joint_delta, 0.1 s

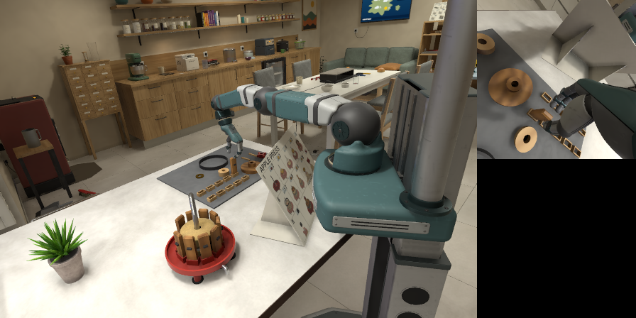R joints 42 82 24 97 166, 526 -435 130, 27 -5 -96, -83 50 -26, 28, tips 15 25 124, 24 68 126, 6 68 125. Torso joints 728. Base. Camera 153 719 656, 26 -87 -42, -96 -25 -9

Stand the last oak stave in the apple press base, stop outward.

R500497505496500501t500501500i500500500m500500500 B500500500
